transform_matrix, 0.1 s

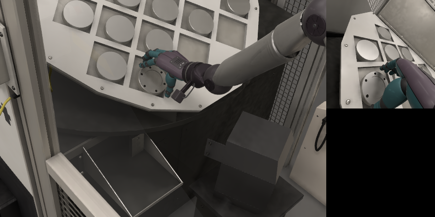R 758 17 320, 51 1 -86, 85 10 51, 96, tips 15 -12 123, 21 100 126, 4 102 125, -13 102 122, -28 101 104. Camera 9 712 1224, 50 -49 -71, -66 -75 5
matrix: -0.089 0.855 0.512 0.758 0.995 0.099 0.007 0.017 -0.045 0.510 -0.859 0.320; gripper: 0.096; thumb: 0.015 -0.012 0.123; index: 0.021 0.100 0.126; middle: 0.004 0.102 0.125; ring: -0.013 0.102 0.122; little: -0.028 0.101 0.104

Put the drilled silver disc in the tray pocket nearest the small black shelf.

matrix: -0.089 0.855 0.511 0.719 0.995 0.100 0.007 0.017 -0.045 0.509 -0.860 0.360; gripper: 0.094; thumb: 0.015 -0.009 0.124; index: 0.021 0.102 0.126; middle: 0.004 0.101 0.125
